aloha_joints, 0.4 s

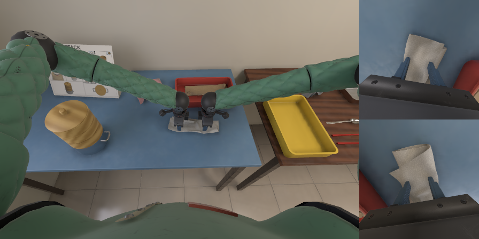R joints 82 40 -119 116 62 -62 -2, 608 -136 16, 7 0 -100, -100 4 -7, 47. L joints 83 25 -120 110 65 -62 -1, 610 -1 17, 7 -1 -100, 99 -11 7, 46. Torso joints 805. Base. Head 0 55. Camera 136 -1 753, 57 0 -82, 0 -100 0
[1.447, 0.429, -2.094, 1.927, 1.138, -1.081, -0.025, 0.42, 1.422, 0.697, -2.081, 2.018, 1.080, -1.081, -0.043, 0.42, 0.805, 0.000, 0.000, 0.000, 0.002, 0.959]

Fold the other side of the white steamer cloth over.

[1.448, 0.427, -2.091, 1.914, 1.140, -1.080, -0.033, 0.54, 1.423, 0.693, -2.080, 2.005, 1.079, -1.081, -0.047, 0.54, 0.804, 0.000, 0.000, 0.000, 0.003, 0.959]
